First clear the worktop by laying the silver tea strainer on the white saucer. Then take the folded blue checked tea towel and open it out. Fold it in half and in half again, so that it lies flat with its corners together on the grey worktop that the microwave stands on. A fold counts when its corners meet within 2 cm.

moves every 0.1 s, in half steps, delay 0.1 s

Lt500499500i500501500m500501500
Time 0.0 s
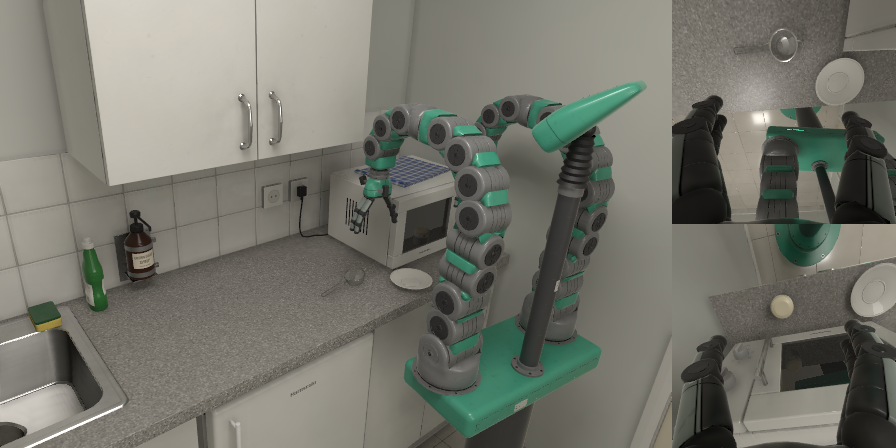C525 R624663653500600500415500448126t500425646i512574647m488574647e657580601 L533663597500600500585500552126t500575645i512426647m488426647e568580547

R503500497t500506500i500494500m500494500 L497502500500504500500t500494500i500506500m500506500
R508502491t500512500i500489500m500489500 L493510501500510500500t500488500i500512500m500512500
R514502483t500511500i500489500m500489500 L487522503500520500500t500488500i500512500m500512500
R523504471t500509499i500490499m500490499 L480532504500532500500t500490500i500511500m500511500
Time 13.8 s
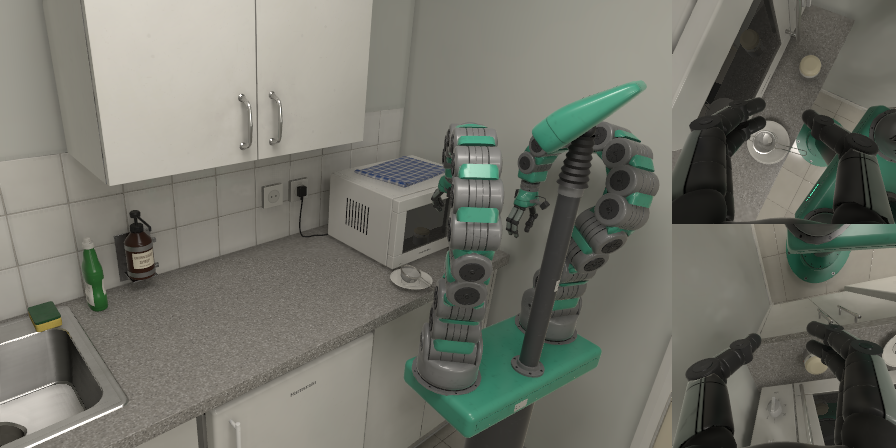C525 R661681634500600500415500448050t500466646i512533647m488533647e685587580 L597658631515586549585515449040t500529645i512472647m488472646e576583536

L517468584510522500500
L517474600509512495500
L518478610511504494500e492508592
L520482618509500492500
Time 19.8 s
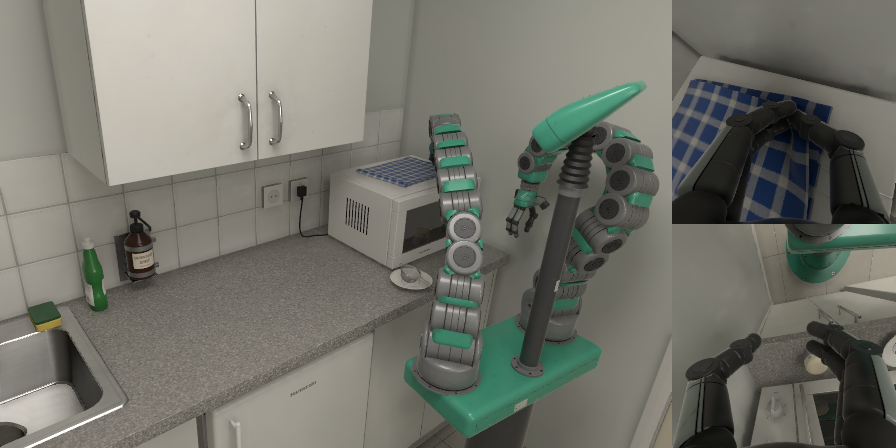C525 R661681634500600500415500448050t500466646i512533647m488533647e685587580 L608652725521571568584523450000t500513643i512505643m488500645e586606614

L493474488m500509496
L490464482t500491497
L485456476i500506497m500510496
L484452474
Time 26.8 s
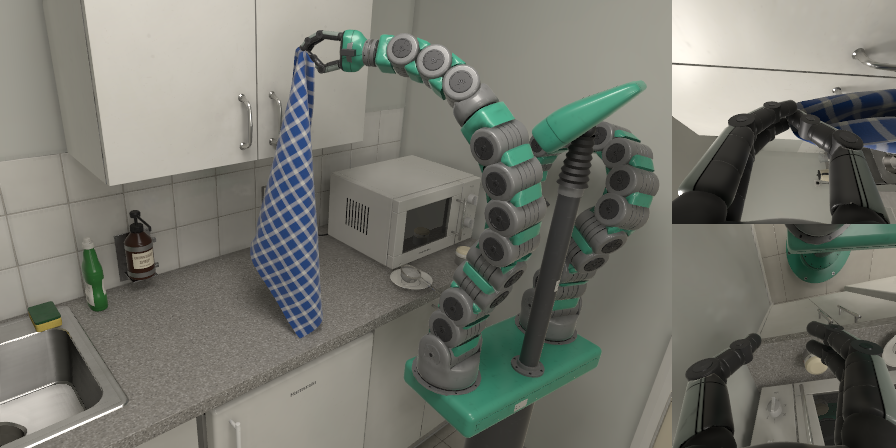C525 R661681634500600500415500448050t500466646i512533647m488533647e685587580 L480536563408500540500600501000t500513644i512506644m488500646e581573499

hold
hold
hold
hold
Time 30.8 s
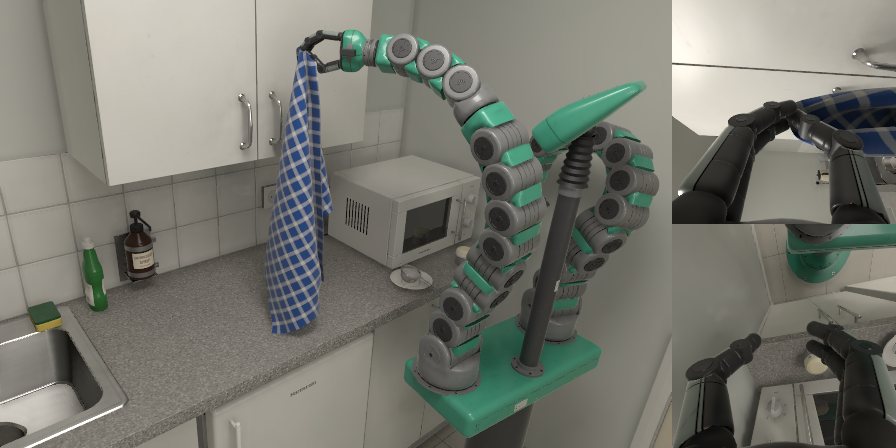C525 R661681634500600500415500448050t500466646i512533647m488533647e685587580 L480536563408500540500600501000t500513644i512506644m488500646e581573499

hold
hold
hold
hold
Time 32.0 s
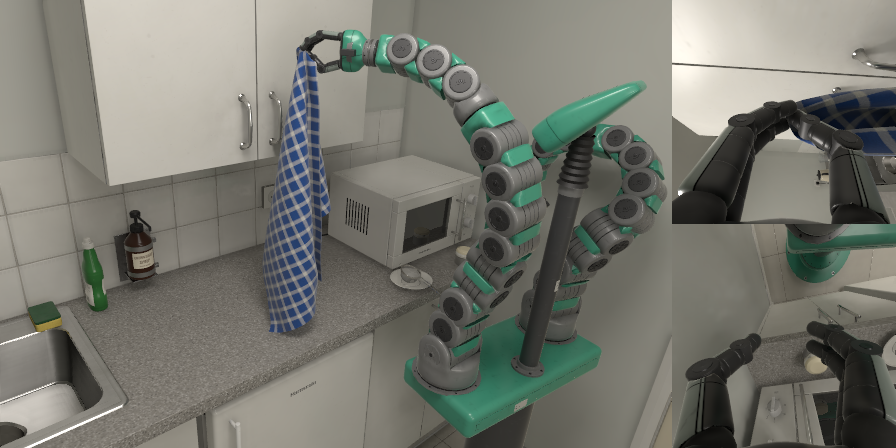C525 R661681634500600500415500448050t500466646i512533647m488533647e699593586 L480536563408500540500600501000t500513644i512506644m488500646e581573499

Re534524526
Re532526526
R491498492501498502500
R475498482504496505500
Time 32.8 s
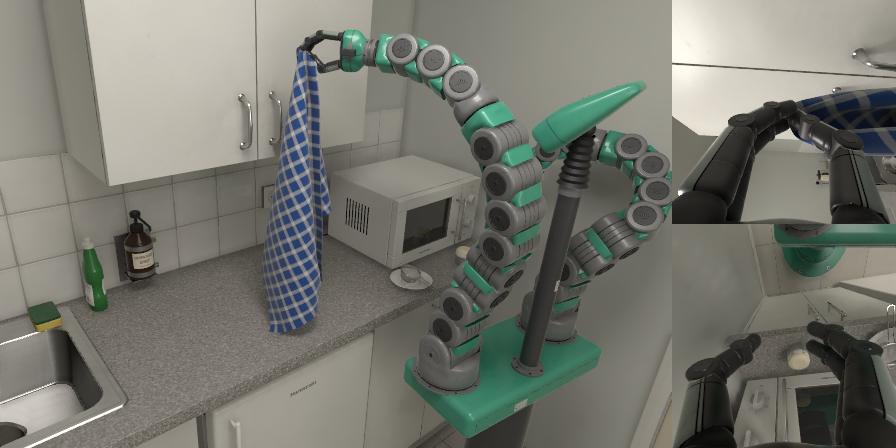C525 R652680627494600506419498442050t500466646i512533647m488533647e707599587 L480536563408500540500600501000t500513644i512506644m488500646e581573499

R415492435512482521500
R429494445511484520500
R435494452510486518500
R439494457510488515500
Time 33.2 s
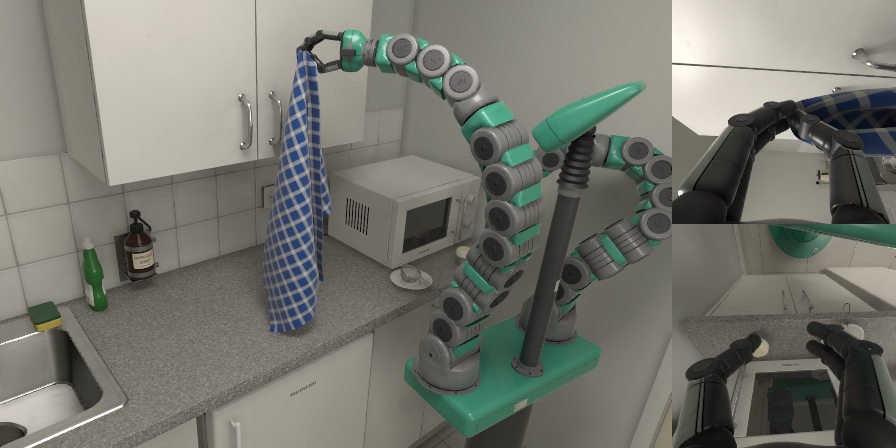C525 R633678614480597515427495432050t500466646i512533647m488533647e706599583 L480536563408500540500600501000t500513644i512506644m488500646e581573499

R449496459507490512500
R451498463507490512500
R452498464507490512500
R451496465507488512500
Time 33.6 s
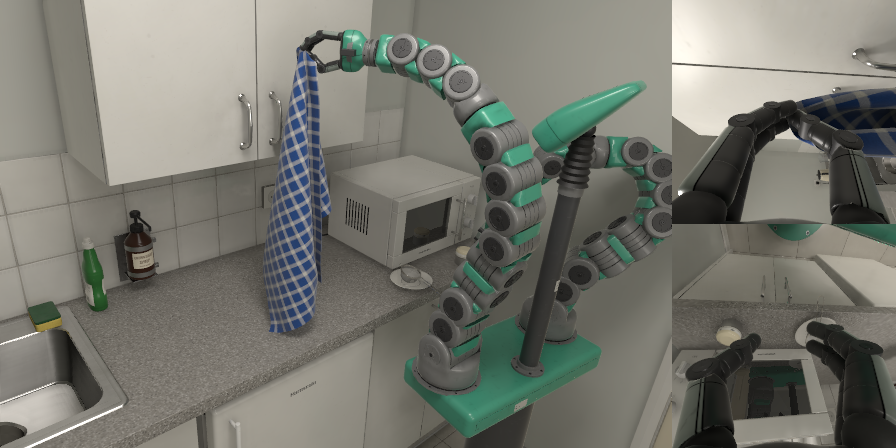C525 R621678605470593519433494426050t500466646i512533647m488533647e703596581 L480536563408500539500600501000t500513644i512506644m488500646e582573499

R452494464507490512500
R452494464507490512500
R452496464507490512500
R451498465507490512500
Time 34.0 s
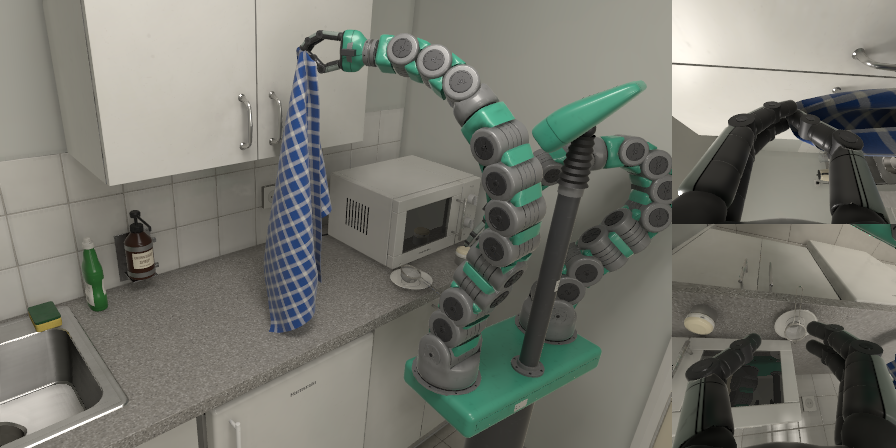C525 R611676597461589522440493421050t500466646i512533647m488533647e698594581 L480536563408500539500600501000t500513644i512506644m488500646e582573499

R440496461509488514500
R430498456510488515500
R419498455510486515500
R402496453510486515500
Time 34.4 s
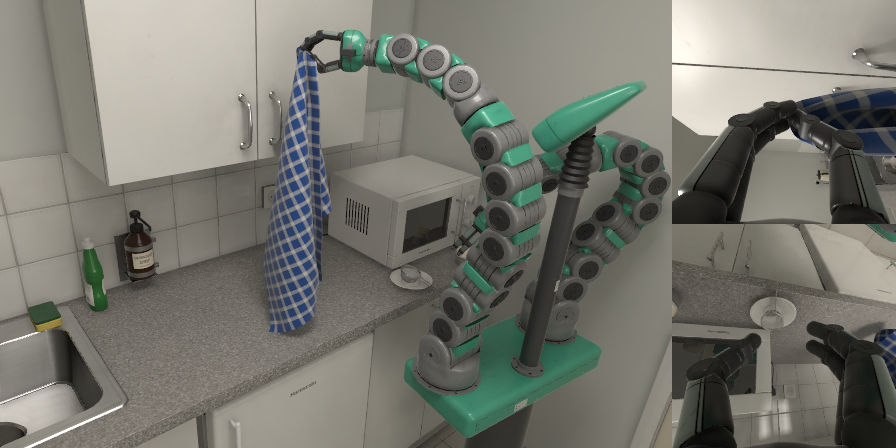C525 R597676589451584525447494416050t500466646i512533647m488533647e690593577 L480536563408500539500600501000t500513644i512506644m488500646e582573500

R391498452510486518500
R385498455508486519500
R381500456508486519500
R380500458508484519500
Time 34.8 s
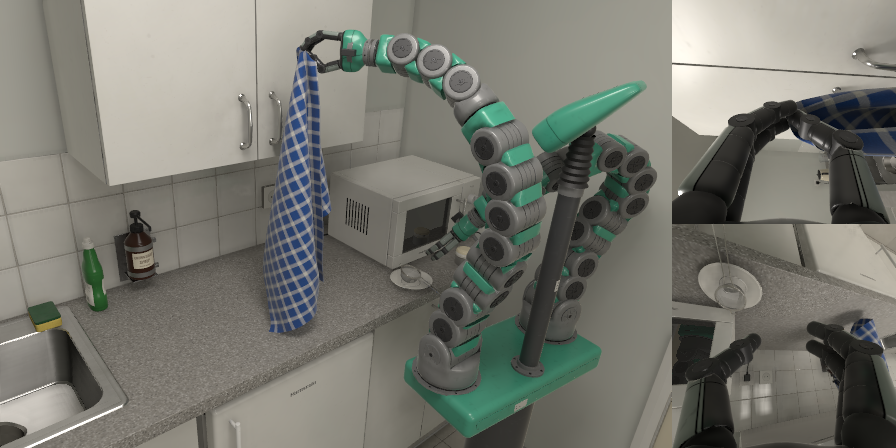C525 R571675578439575525457495410050t500466646i512533647m488533647e666593561 L480536563408500539500600501000t500513644i512506644m488500646e582573500

R382500460510484518500
R382500460507486518500
R393500464507488518500
R435500478505492512500
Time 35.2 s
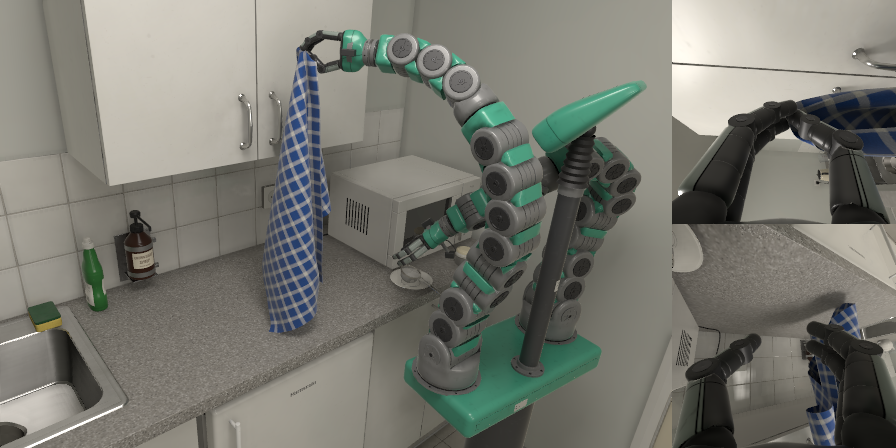C525 R545675568429566524466497406050t500466646i512533647m488533647e647597548 L480536563408500539500600501000t500513644i512506644m488500646e582573500

hold
hold
R501502504
hold
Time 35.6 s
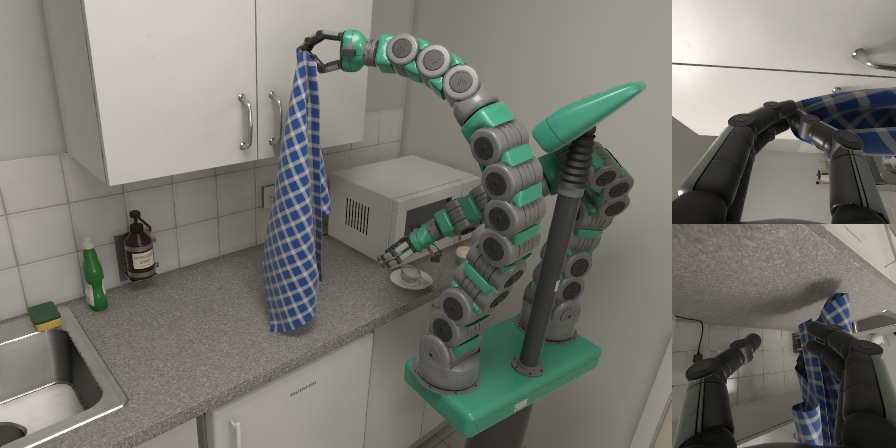C525 R540674566426563523469497405050t500466646i512533647m488533647e645598547 L480536563408500540500600501000t500513644i512506644m488500646e581573499

hold
hold
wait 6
Re497496513
R497502500
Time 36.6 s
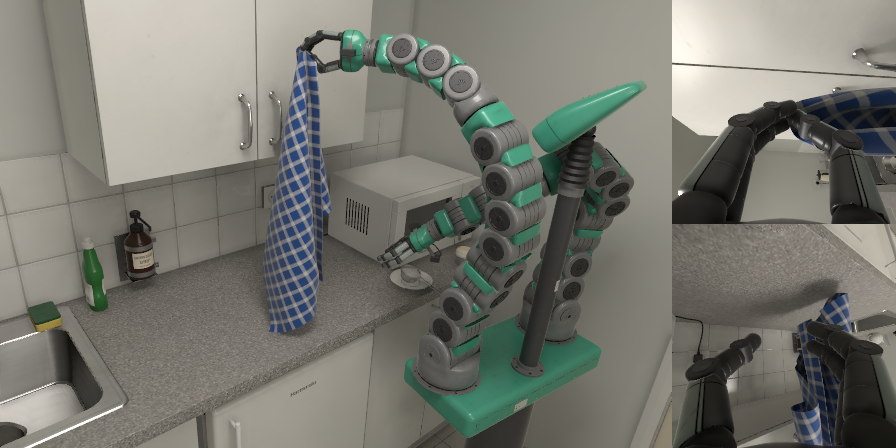C525 R540675567426563523469497405050t500466646i512533647m488533647e645598547 L480536563408500540500600501000t500513644i512506644m488500646e581573499

R487502497
R476504496
R459506495
R442508493501498502500
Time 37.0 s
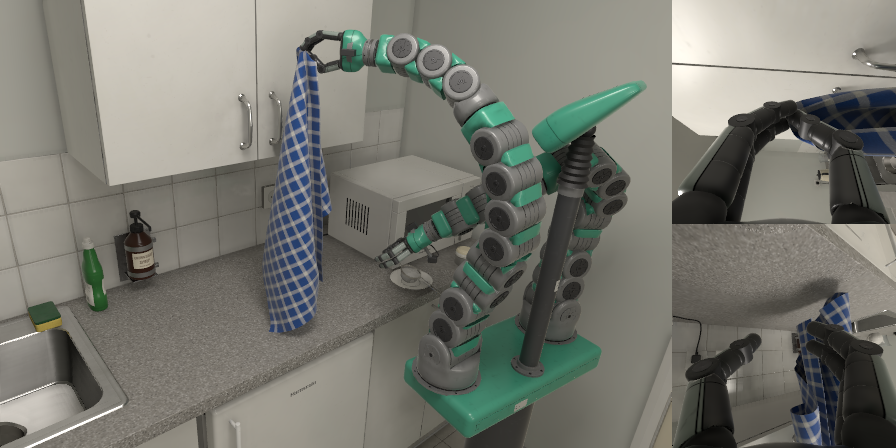C525 R537675566426563523469497405050t500466646i512533647m488533647e642598548 L480536563408500540500600501000t500513644i512506644m488500646e582573499

R430508490
R420510488504498502500
R417512488
R419510486
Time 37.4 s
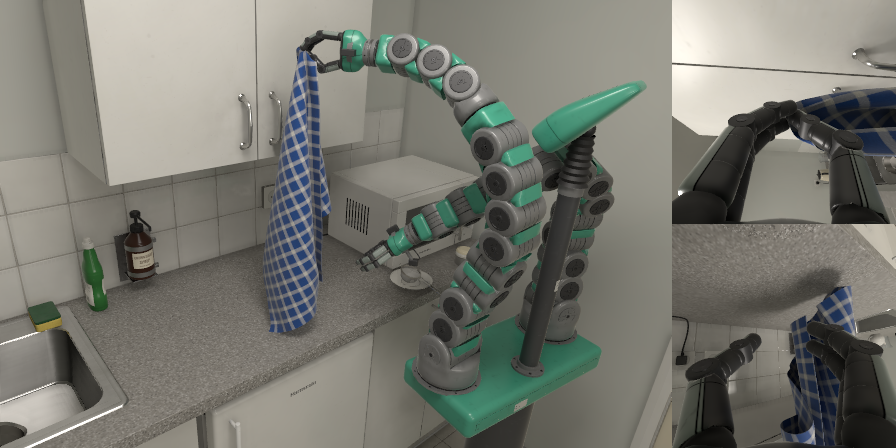C525 R522677564426563523469499405050t500466646i512533647m488533647e628600546 L480536563408500539500600501000t500513644i512506644m488500646e582573500

R429508489501498504500
R440508490
R457504491
R475502495
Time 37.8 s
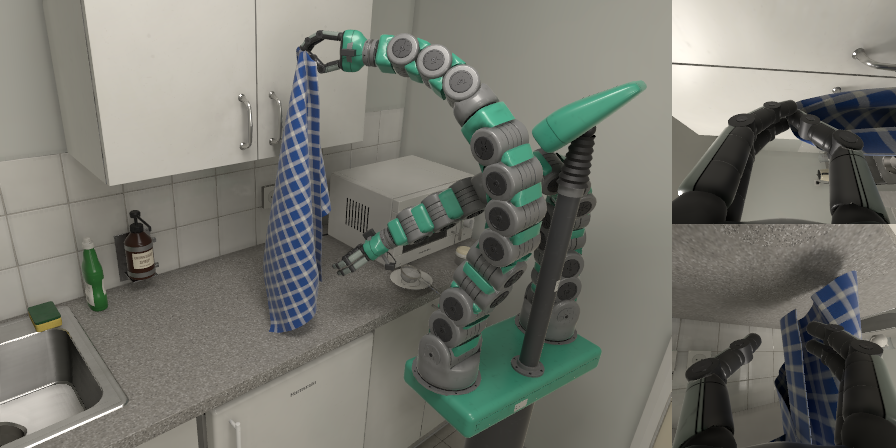C525 R506680562426563524469500405050t500466646i512533647m488533647e611604544 L480536563408500539500600501000t500513644i512506644m488500646e582573500

R489500499501498502500
R496500498
hold
hold
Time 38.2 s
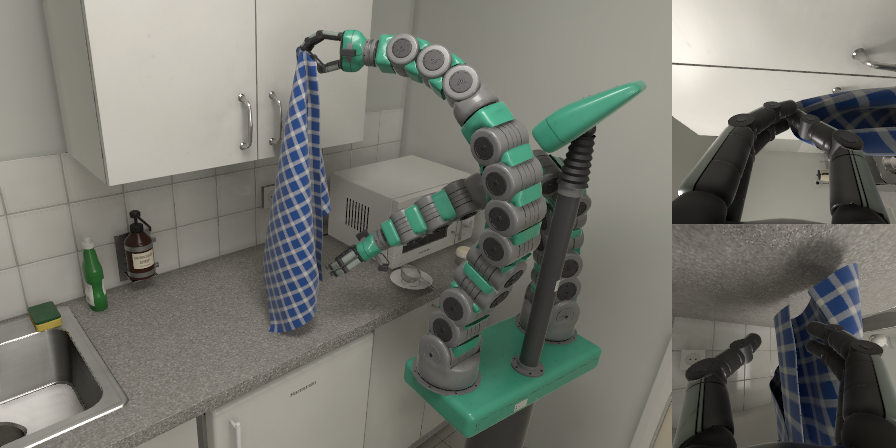C525 R503680562425562524470500405050t500466646i512533647m488533647e610605544 L480536563408500540500600501000t500513644i512506644m488500646e581573499

hold
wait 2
R494504502
R488512505
R478520508
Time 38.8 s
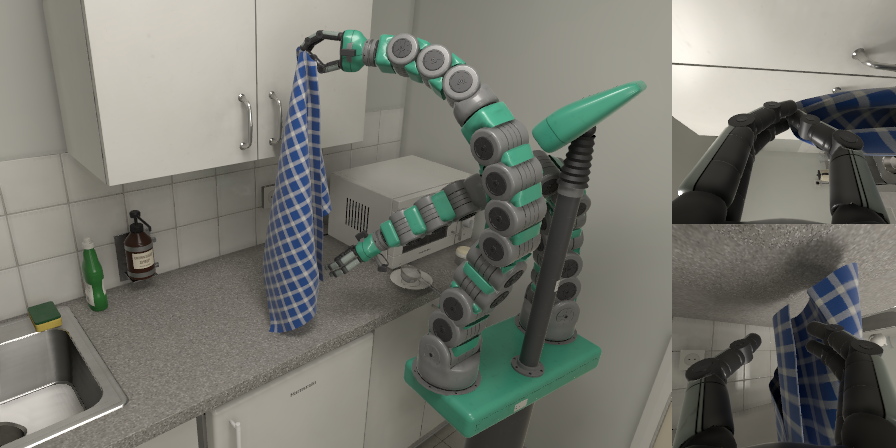C525 R502681562425562524470500405050t500466646i512533647m488533647e609606544 L480536563408500540500600501000t500513644i512506644m488500646e581573499

R469526510
R466530512
R468528511
R476524509
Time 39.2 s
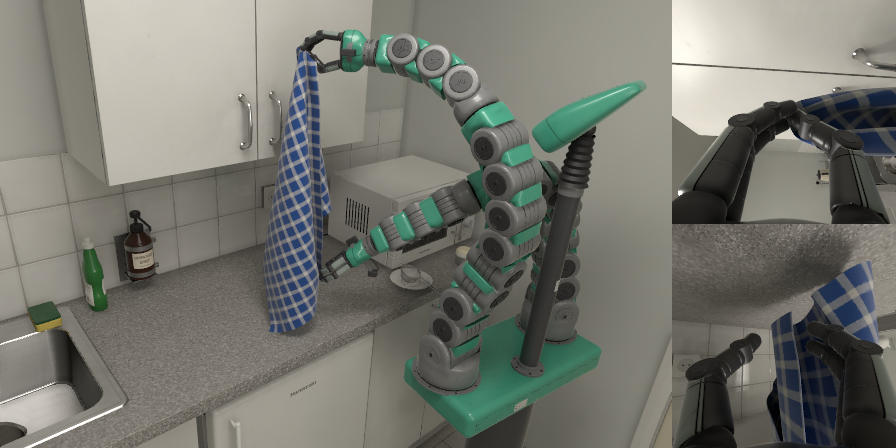C525 R496686564425562524470500405050t500466646i512533647m488533647e603609545 L480536563408500539500600501000t500513644i512506644m488500646e582573499

R485518507
R493508504
hold
hold
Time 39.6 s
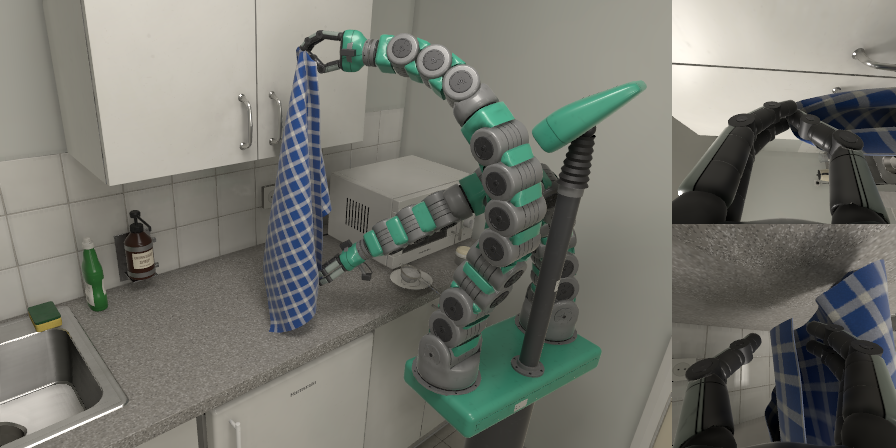C525 R493689565425562523470500405050t500466646i512533647m488533647e598612545 L480536563408500540500600501000t500513644i512506644m488500646e581573499

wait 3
Rt500505500i500495500m500495500
hold
Rt500505500i500495500m500495500
Rt500506500i500494500m500494500
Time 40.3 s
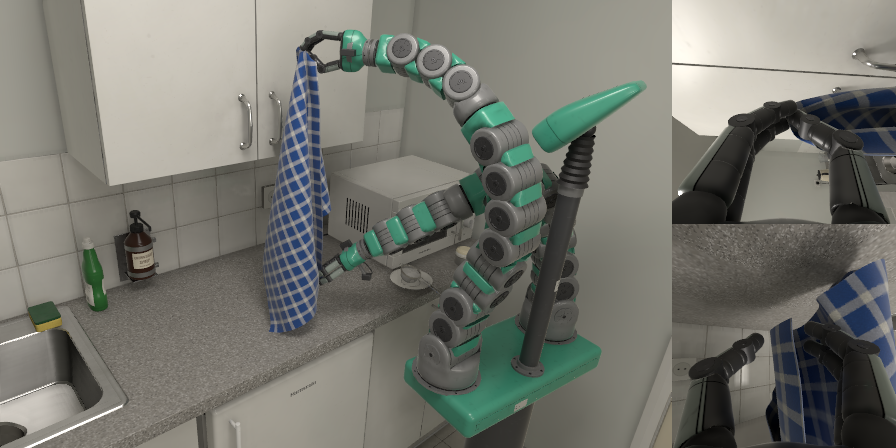C525 R493689565425562523470500405042t500469646i512529647m488529647e598612545 L480536563408500540500600501000t500513644i512506644m488500646e581573499

Rt500506500i500494500m500494500
Rt500506500i500494500m500494500
Rt500506500i500494500m500494500
Rt500506500i500494500m500494500
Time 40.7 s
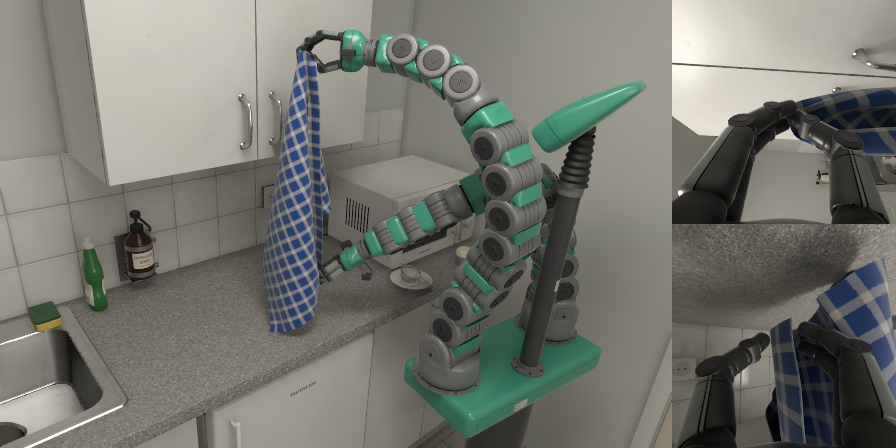C525 R493689565425562523470500405029t500476646i512523647m488523647e598612545 L480536563408500540500600501000t500513644i512506644m488500646e581573499

Rt500506500i500494500m500494500
Rt500506500i500494500m500494500
Rt500506500i500494500m500494500
Rt500506500i500494500m500494500
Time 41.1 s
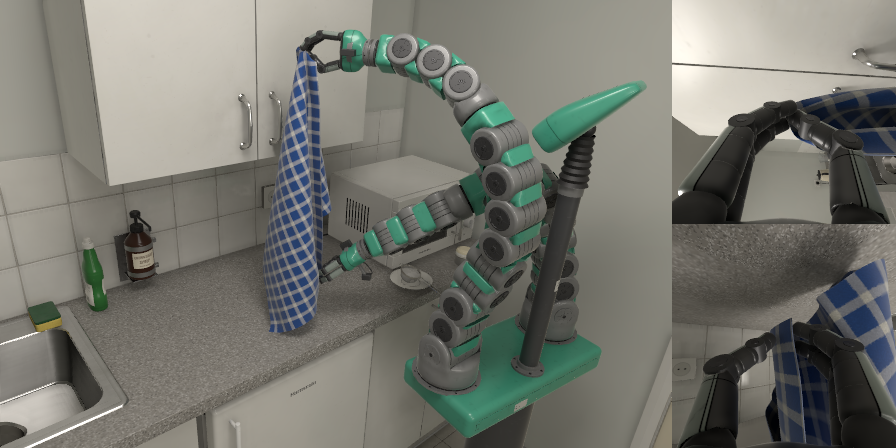C525 R493689565425562523470500405013t500484646i512515647m488515647e598612545 L480536563408500540500600501000t500513644i512506644m488500646e581573499

Rt500506500i500494500m500494500
Rt500506500i500494500m500494500
Rt500506500i500494500m500494500
Rt500506500i500494500m500494500
